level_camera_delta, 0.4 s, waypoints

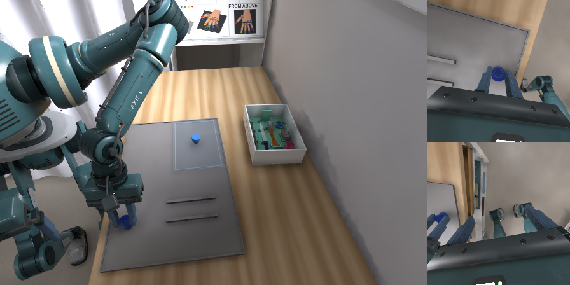R -373 473 171, 0 100 0, -89 0 -46, 110. L -208 534 259, 3 97 -26, -99 0 -12, 29. Base. Camera 565, 1 72 70, 100 -1 0

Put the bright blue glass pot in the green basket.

L500489500500500500494 B500500500
